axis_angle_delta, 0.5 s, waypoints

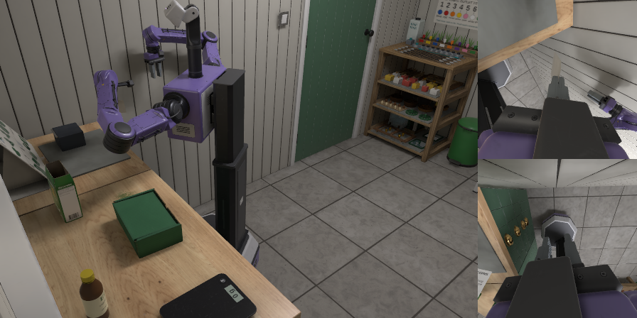R 384 -231 222, 0 -1 -100, -42 -91 1, 28. L 381 158 228, 35 -61 -71, 36 -61 71, 0. Base. Camera -643 1511 904, 26 -81 -52, -95 -31 1

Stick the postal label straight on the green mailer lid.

right position: 0.0 0.0 0.0
left position: 0.0 0.0 0.0; gripper: 0.0
base: 0.0 0.0 1.3
